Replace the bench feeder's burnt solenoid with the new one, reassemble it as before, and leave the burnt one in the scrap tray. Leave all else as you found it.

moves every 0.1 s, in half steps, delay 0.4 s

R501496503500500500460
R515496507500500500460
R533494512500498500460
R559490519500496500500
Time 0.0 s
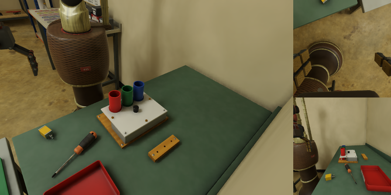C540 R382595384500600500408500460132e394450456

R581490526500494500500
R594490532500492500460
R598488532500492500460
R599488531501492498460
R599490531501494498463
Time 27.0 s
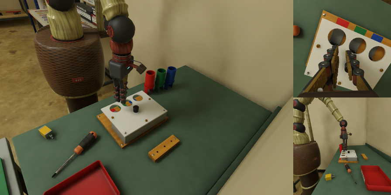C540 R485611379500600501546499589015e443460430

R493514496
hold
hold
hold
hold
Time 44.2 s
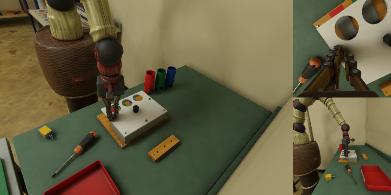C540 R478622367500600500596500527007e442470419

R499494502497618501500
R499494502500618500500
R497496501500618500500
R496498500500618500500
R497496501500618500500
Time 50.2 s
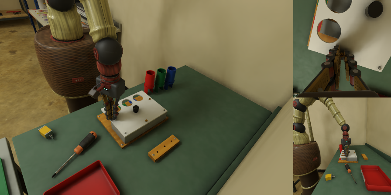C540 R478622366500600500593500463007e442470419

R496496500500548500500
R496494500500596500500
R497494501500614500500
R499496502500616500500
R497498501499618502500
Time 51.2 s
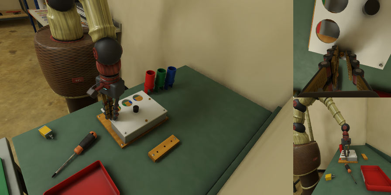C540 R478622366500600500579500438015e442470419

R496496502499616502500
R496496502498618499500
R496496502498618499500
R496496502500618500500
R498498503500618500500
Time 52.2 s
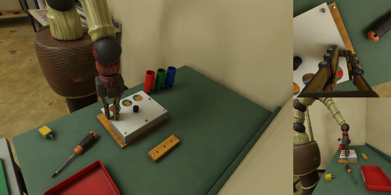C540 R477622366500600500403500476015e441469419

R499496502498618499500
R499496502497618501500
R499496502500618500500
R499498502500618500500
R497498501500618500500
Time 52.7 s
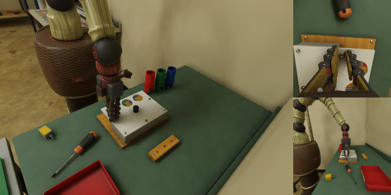C540 R477622367500600500436500577015e441469419

R499498502500610500492
R497498501500568500500
R497498501500524500500
hold
hold
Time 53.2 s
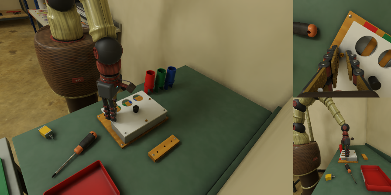C540 R478622367500600500541500591015e442470419

hold
hold
R498496499498500499497
hold
hold
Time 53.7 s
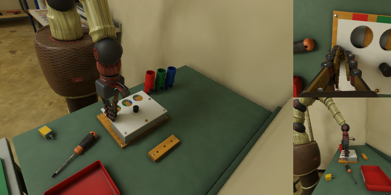C540 R478622367500600501567500574008e442470419

R497496501500450500500
R497496501500400500500
R497494501500384500500
R496494500500382500500
R496494500500382500500
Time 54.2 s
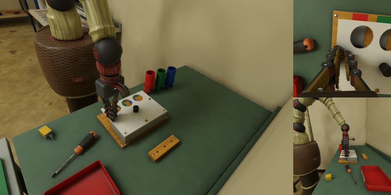C540 R478623367500600500567500574008e442470419

R496494500501382498500
R496494500501382498500
R496494500500382500500
R496494500500382500500
R496494500500382500500
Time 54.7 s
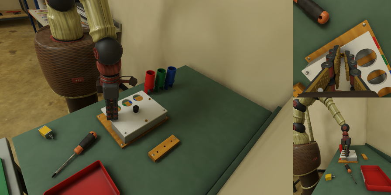C540 R478623367500600500470500596007e442470419

R496494500500382500500
R497494501500382500500
R497496501501382498500
R497498501500382500500
R497498501500382500500
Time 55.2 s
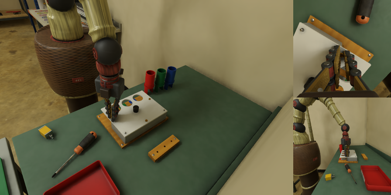C540 R477622367500600500401500515007e441470419

R497498501500382500500
R497496501500382500500
R497496501500382500500
R497496501500382500500
R497496501500382500500
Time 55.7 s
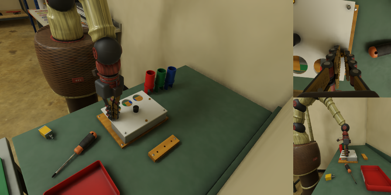C540 R477622366500600500444500417007e441470419

R497496501500382500500
R497496501500382500500
R497496501500382500500
R497496501500382500500
R497496501500382500500
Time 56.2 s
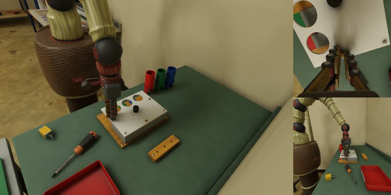C540 R478622366500600500550500413007e442470419

R497496501501390498517
R497496501501430498500
R497498501498474499500
hold
R497496501
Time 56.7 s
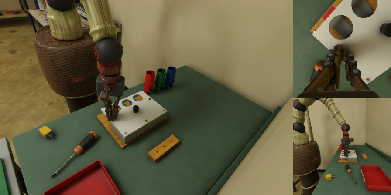C540 R478622367499600500600501507007e442470419

hold
hold
hold
hold
hold
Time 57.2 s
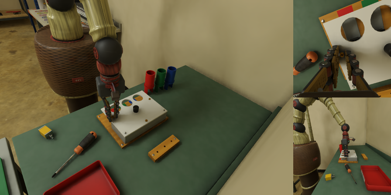C540 R478622366500600500592500538018e442470419

R497474501
R499450502500506500490
R504428500500532500500
R509422501502560501500
R516432498500580500500
R518454498500588500500
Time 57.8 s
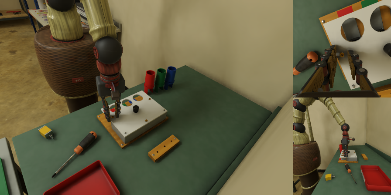C540 R478621367500600500592500538024e441468420

R517470499502590501500
R517476499500588500500
R516482501500588500500
R516484501500588500500
R516486501500588500500
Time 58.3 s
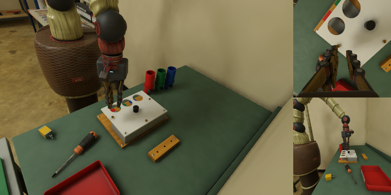C540 R481604367500600500598500482014e438460427

R517488499500592500500
R519488500500596500500
R519490500498598499500
R519492500498602499500
R519492500500602500500
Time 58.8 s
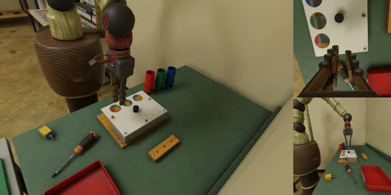C540 R487599366500600500552500415014e440459428

R519494500500602500500
R519496500500602500500
R519498500500602500500
R519496500498602499500
R519498500498602499500
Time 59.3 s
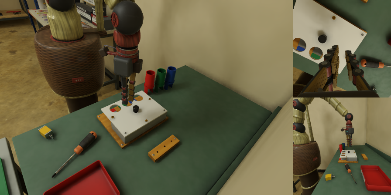C540 R493598366500600500461500408014e442460428

R519498500500602500500
R519500500500604500500
R521502501498602499500
R519502500498600499500
R517502499498596499500
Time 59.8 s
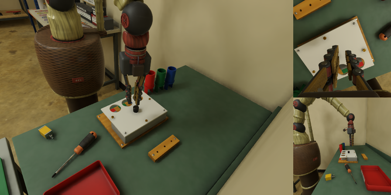C540 R499598366500600500402500480014e445462428

R517506499498592499500
R516508501500590500500
R516510501500586500500
R516512501498584499500
R515518503498584499500
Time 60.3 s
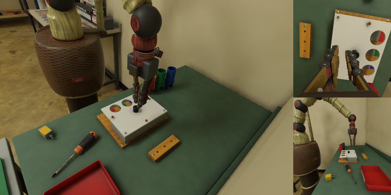C540 R505599365500600500427500568014e449464426

R513524501498586499500
R514540500498584499500
R514554500498576499500
R506554502500550500500
R502540501499520497500
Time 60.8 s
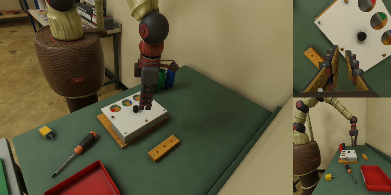C540 R510603365499600500501500600014e453468425

R499518502499504497500
R495504504
R496496502
hold
hold
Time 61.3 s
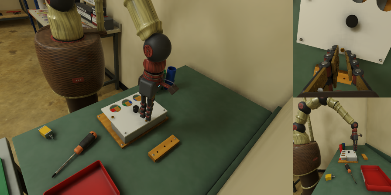C540 R513617365500600500553500585014e458477421

hold
R498500503
R497512505
R497524505
R497524501
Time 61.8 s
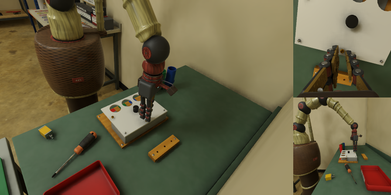C540 R513617365500600500553500585014e459477421

R498514499500500500492
hold
hold
hold
Re515496488
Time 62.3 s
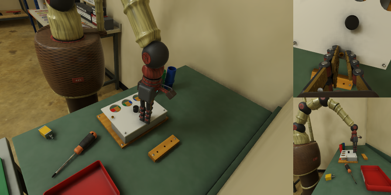C540 R513622365500600500553500585014e460480419

hold
hold
hold
R496500502500452500497
R496500502500402500500
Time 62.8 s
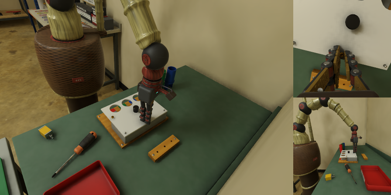C540 R513623365500600500553500585008e461480419

R494500501500382500500
R494500501500380500500
R494500501501380498500
R494500501501380498500
R494500501500380500500
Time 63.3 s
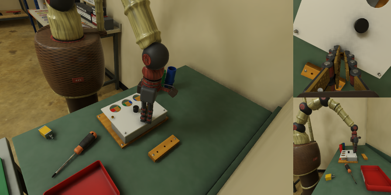C540 R513623365500600500520500598007e461480419

R496500500500380500500
R496500500500380500500
R496500500500382500500
R497500501500382500500
R497500501500380500500
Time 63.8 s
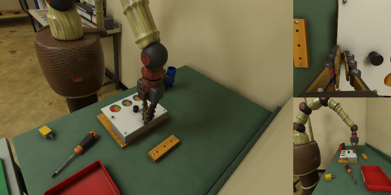C540 R513623365500600500420500560007e460479419

R497500501500380500500
R497500501500380500500
R497500501500380500500
R497500501500382500500
R497500501500382500500
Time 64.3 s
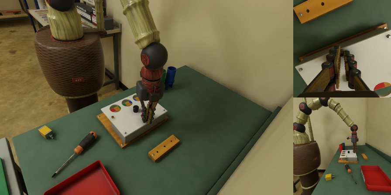C540 R513623365501600500411500454007e460479419

R496500502500380500500
R496500502500380500500
R496500502500380500500
R496500502500380500500
R496500502500380500500
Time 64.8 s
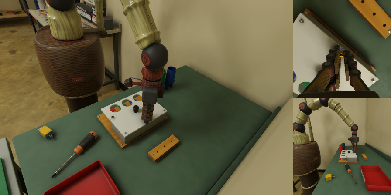C540 R513623365500600500502500400006e460480418

R496500502500382500500
R496500502501382498500
R496500502501380498500
R496500502500388500509
R494500501500432500500
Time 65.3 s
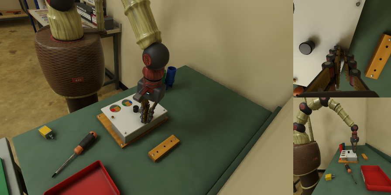C540 R514622365500600500591500459006e461480419

R496500500500486500500
R496498500500546500500
R496498500500592500500
R496496500500614500500
R496494502500620500500
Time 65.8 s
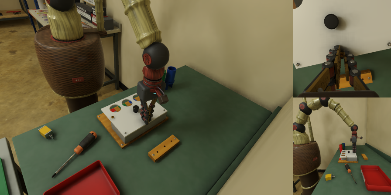C540 R514622365500600500586500551006e461480419

R496494502500618500500
R497494501498618499500
R497494501497618501500
R497494501499618502500
R497496501500618500500
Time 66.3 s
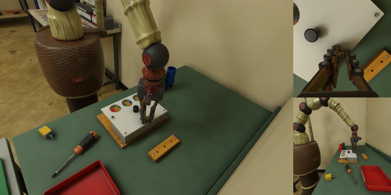C540 R513622365500600501596501474015e460480419

R496496500500618500500
R496496500500616500500
R497496501498616499500
R496496502498618499500
R496496502500618500500
